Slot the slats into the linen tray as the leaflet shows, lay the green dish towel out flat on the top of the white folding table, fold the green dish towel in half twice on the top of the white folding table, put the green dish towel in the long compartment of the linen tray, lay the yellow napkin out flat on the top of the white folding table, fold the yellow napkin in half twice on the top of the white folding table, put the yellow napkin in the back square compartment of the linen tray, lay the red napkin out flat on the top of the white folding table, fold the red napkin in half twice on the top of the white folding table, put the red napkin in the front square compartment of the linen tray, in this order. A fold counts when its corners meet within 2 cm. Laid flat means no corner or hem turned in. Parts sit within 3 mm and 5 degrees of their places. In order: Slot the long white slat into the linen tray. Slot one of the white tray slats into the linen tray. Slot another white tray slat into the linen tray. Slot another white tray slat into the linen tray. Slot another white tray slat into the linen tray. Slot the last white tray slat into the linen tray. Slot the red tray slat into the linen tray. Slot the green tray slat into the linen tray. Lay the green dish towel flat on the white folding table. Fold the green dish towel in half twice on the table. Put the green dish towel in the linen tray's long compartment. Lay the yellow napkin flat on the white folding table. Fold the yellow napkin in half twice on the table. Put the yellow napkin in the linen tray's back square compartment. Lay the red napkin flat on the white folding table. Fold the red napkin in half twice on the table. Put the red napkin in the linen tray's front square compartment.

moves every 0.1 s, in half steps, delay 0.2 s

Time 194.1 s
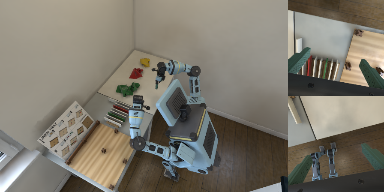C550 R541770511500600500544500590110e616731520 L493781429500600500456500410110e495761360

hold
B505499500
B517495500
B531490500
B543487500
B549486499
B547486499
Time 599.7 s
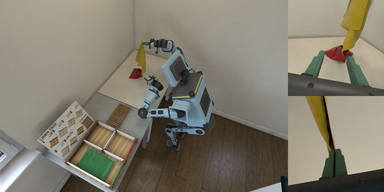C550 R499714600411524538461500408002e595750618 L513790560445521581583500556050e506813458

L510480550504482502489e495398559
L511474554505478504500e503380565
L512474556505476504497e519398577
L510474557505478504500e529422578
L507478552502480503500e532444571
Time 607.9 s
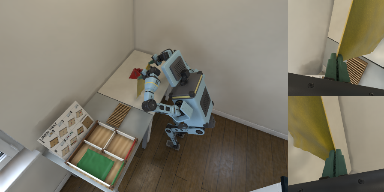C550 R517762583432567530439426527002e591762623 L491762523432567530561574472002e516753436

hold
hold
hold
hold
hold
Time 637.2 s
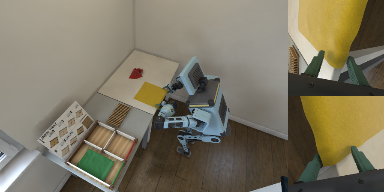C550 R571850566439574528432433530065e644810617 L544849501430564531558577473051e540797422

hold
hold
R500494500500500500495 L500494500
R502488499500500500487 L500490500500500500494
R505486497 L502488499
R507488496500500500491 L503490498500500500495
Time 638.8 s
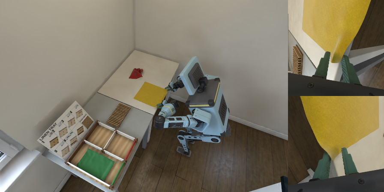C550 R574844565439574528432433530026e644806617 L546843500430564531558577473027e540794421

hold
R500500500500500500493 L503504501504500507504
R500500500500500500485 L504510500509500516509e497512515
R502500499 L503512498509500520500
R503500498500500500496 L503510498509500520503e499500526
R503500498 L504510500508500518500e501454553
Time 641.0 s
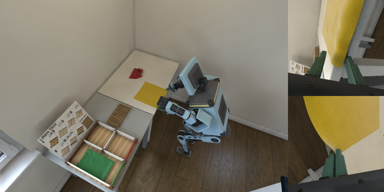C550 R575844564439574528432433530002e644806617 L546847501412527540524596489040e549773460

L500492500501500502497
L500490500
L502490499500500500497
L503490498
L502490499500500500497
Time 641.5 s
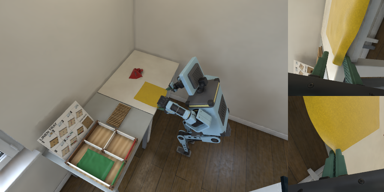C550 R575844564439574528432433530002e644806617 L546844500411524540522597490031e549771460

L500490500
L500490500500500500497
L500490500
L498490501e504486500
hold
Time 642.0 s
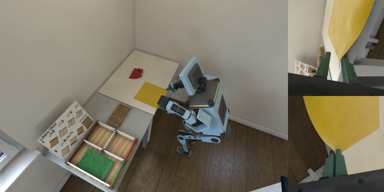C550 R575844564439574528432433530002e644806617 L546841500411524540522597490025e549769459

hold
L500500500
hold
hold
hold
L500504500500500500492
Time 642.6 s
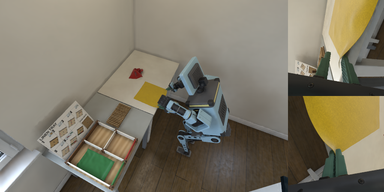C550 R575844564439574528432433530002e644806617 L546840500412524540522597490025e550767459

L500506500500500500484
L501506502
L501506502500500500492
L500508500
L500508500
hold
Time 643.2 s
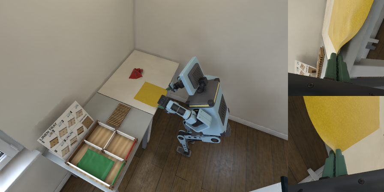C550 R575844564439574528432433530002e644806617 L546842500411524540522597490002e550769460

hold
hold
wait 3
R493488504499500498500 L493490504495498491500
R486474508498500497500 L484478509492498482500
R483468510 L482472508490500478500e498444429
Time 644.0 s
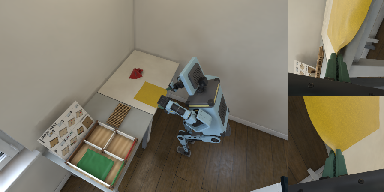C550 R574843565439575528432433530002e644806617 L546842501412527539524596489002e550768458

R481466511499500498500 L482472508489502477500e493460416
R478468513498500497500 L483470510490500476500e492472412
R476468514 L481470511490500476500e495482417
R476470514498500497500 L478468513490502478500e498488425
R472464516497500495500 L473466513491500480500e498494434
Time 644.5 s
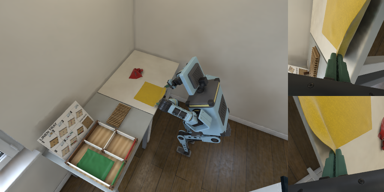C550 R569835568442577526430436531002e643800618 L541834503420549535545587480002e549757437

R471466517498500492500 L469466514490500478500e493508441
R469464518498500492500 L463466517491500477500e491520449
R467466519496500493500 L463466519492500479500e489526462
R469468518495500491500 L463468519491502480500e491528477
R467464519495500491500 L463468519491502480500e494518490
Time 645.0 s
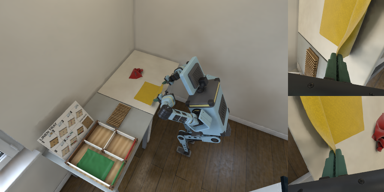C550 R560825573447581524426442533002e640794616 L532824508432567530562574473002e547760422

R467466519497500490500 L463470517491500480500e493518500
R466466517496500489500 L465468516491500480500
R465468516495500487500 L465470516491500480500
R465470516495500487500 L464468518491500480500
R464474518494500490500 L464470518491500480500
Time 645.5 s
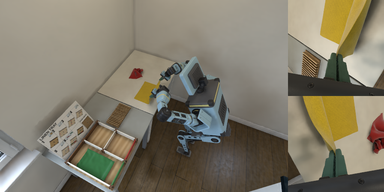C550 R551816577456588520420452536002e633789612 L522816512447582524575558466002e546763423

R466484517493500488500 L463478519491500480500
R468494516495500487500 L462490518491500480500
R469508514495500487500 L463506517492500482500
R471522514495500487500 L468522516493500483500
R472528516495500487500 L470530515492500486500
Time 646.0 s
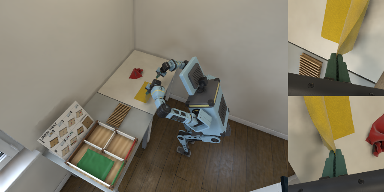C550 R541813582467593515415464538002e625785606 L511811517465592516584539462002e546764433

R472528516495500487500 L470532515492500486500
R471526514495500487500 L470530515494500485500
R472526512495500487500 L470528515494500485500
R474524511494500490500 L471526514495500487500
R478522510495500491500 L478524513494500490500
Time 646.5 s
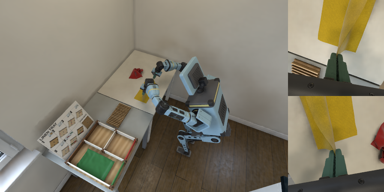C550 R534820586480598509411478540002e617787598 L503820522479597509589523460002e545771446

R489514504 L486514508
R498504501
hold
hold
hold
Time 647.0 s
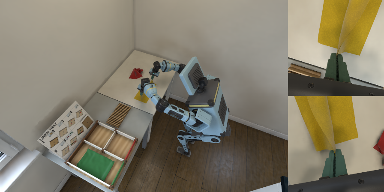C550 R531823587484598507410482540002e614788595 L500823523483598507590518459002e546774452

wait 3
L502500499 B501500500
R503500498 L505500497499500498500 B503500500
R509500495 L509500495 B505500500
R510502494499500498500 L510500494 B506500500
R514500492 L514500492 B508500500
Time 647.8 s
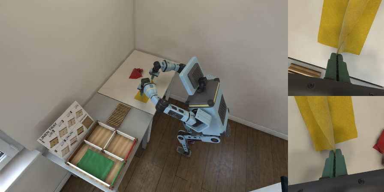C550 R531823587484598507410482540002e613788596 L500823523484598507590517459002e544773451

R518500492e514496515 L518500492 B510500500
R520500491 L520502491 B511500500
R522500490 L522502490 B512500500
R525500488 L523498489 B514500500
R526500485 L525500488 B515500500
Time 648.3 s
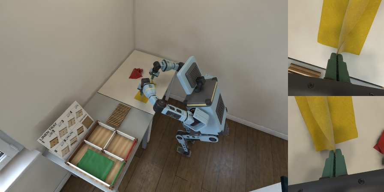C550 R531823587484598507410483540002e612788602 L500823523484598507590517459002e538772448

R525502488 L526502485 B515500500
R527500487 L529500486e499488475 B515500500
R529500486 L529498486 B515500500
R529500486 L529500486 B516500500
R529502486 L527502487 B516500500
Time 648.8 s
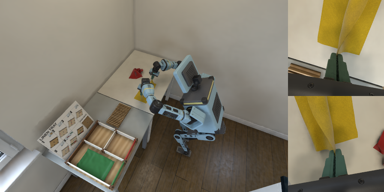C550 R531823587484598507410482540002e609789610 L500823523484598507590518459002e530770445

R527500487 L525500488 B515500500
R525500488 L525500488 B514500500
R523498489 L525498488 B513500500
R522500490 L522500490 B512500501
R520500491 L520500491 B511500501
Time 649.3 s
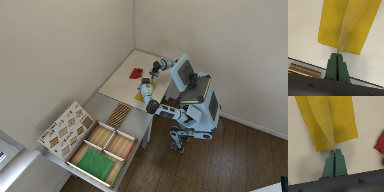C550 R531823587484598507410483540002e605790617 L500823523484598507590517459002e523769444

R517500490 L516500491 B509500500
R514500492 L514500492 B508500499
R510500494 L512500493 B506500500
R508500498 L507500496 B504500500
hold
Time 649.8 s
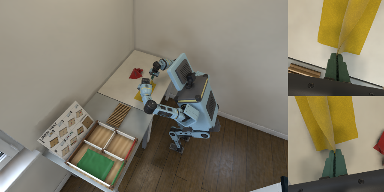C550 R530823587484599507410483540002e603791621 L500823523484598507590517459002e518768443

hold
hold
hold
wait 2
R491510505497500495500 L493512504497500495500
R482520508496500489500 L485522506496500489500
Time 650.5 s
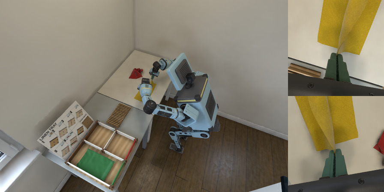C550 R531823587484599507410483540002e603791621 L500823523484599507590517459002e518768443

R478528510494500485500 L480528509494500485500
R477528511495500487500 L480528509494500485500
R478526513495500487500 L483528510494500485500
R479524512495500487500 L482526508495500487500
R479526512493500488500 L481526507495500487500
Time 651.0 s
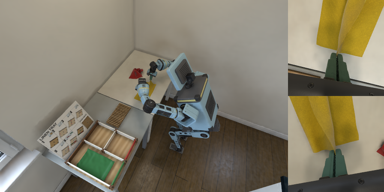C550 R526829590495600502409495541002e597793616 L495829525496600502591505459002e517774450

R479528512493500488500 L479526508492500486500
R483526510495500487500 L481524507493500488500
R485522506496500489500 L483522507494500490500
R487520505496500489500 L487520505497500490500
R488518507496500489500 L490520506496500489500
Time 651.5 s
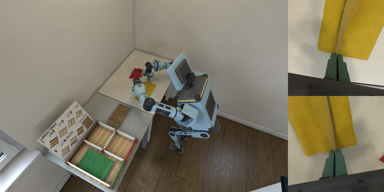C550 R520836593508600496409509540002e590795609 L490836527508600496591491459002e517780460

R488520507496500489500 L488520507494500490500
R488520507497500490500 L489520509495500491500
R486522508497500490500 L488520507495500491500
R488518507495500491500 L489518504497500490500
R493510504497500495500 L493512504497500495500
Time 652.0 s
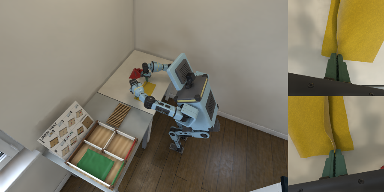C550 R517842594519598492411520540002e582795599 L487842529518598492589480460002e520786471

L498502501499500498500
R500502500
L500500500
hold
hold
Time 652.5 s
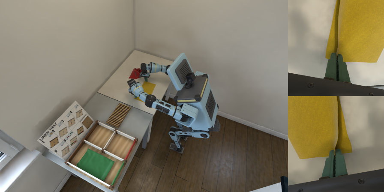C550 R515844595522597490411524539002e580795596 L485844530522597490588476460002e521788475

R495502503500500500515 L497500502500500500514
R490504503500500500517 L492502502500500500517
R489504504504500507500 L489504504502500508500
R487502505508500514511 L487502505506500515511
R486500508508500518500 L487498505508500518500
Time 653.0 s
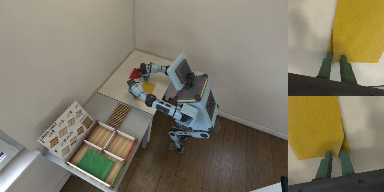C550 R514844596520598491411522540019e580795595 L484844530520598491589478460019e522788475

R483498507507500519508 L485500506508500518508
R485494506504500511500 L486496508506500510500
R487490505502500503505 L488488507502500503506
R494480501502500503500 L495478503502500503500
R505472497503500505507 L505470497503500505506
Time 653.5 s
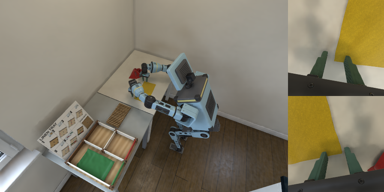C550 R510843597508600496409509541043e582795599 L480843532508600496591491459043e520785471

R512466493503500505500e522484529 L513468495503500505500
R515468489501500506506 L519470496503500505506e495470471
R521478481501500506500 L529480495502498503500
R528488472502498503505 L540488493502498503505
R530498468 L545498494501498502500
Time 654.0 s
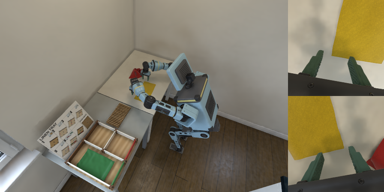C550 R513835595502600499409503541056e587792606 L484835531503600499591497459055e518779463

R530500468500498500505 L544498495501498502506
R530500468499496503500 L545500497501498502500
R529498467499496503504 L545500494501498502503
R527500470 L541500495500498500500
R521502476500500500500 L530502496500498500500
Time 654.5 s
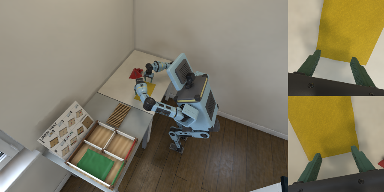C550 R522835586500600499407500538070e593794612 L497835530500600500592500461069e517776455

R514502487 L516502500
hold
R500500500
hold
hold
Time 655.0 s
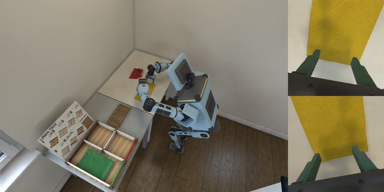C550 R525835583500600500407500538070e594795614 L501835529500600500592500462069e517775454

hold
L503500501
hold
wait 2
R495516499 L501516502
R487534498500498500500 L501534506
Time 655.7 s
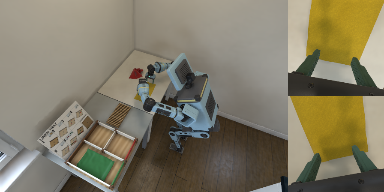C550 R525835583500600499407500538070e594795614 L501835529500600500592500462069e517775454

R486542496 L501542506
R489538497 L501536506500498500500
R492528498 L502528503
R495520499 L501520502
R500516500 L500514500
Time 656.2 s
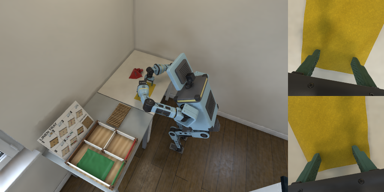C550 R522844582500600499407501537070e592800612 L502844531501600500593499463069e517780456

R500514500 L502512499
R498508501500494500500 L507508496500494500500
R494504501500488500500 L515504494500488500500
R491504501500484500500e495492496 L520504491500486500500
R489504502500482500500 L524504490500482500500
